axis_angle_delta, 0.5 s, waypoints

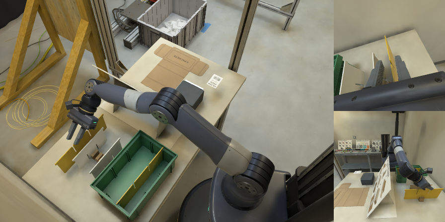R 742 -55 151, 33 73 -60, 91 -41 0, 29. Base. Camera 279 384 1143, 10 -54 -84, -98 -18 -1

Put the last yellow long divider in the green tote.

position: -0.1 0.0 -3.8; rotation: -0.97 0.21 0.08 0.1
base: 0.0 0.0 0.0
